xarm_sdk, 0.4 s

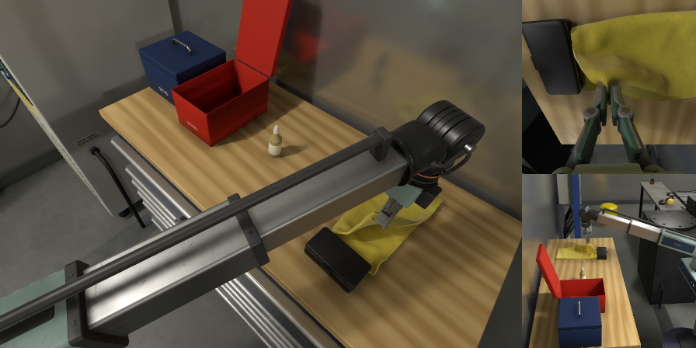R 806 -308 110, -9 0 -100, 99 -10 -9, 4. Base. Camera 393 -322 624, 48 42 -77, 69 -73 3
arm.set_servo_cartesian([805.7, -308.4, 110.2, -175.0, 0.6, 84.1])
arm.set_gripper_position(40)
base.move(0.0, 0.0, 0.0)

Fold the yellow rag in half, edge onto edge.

arm.set_servo_cartesian([810.6, -290.3, 112.2, -175.0, 0.4, 84.1])
arm.set_gripper_position(37)
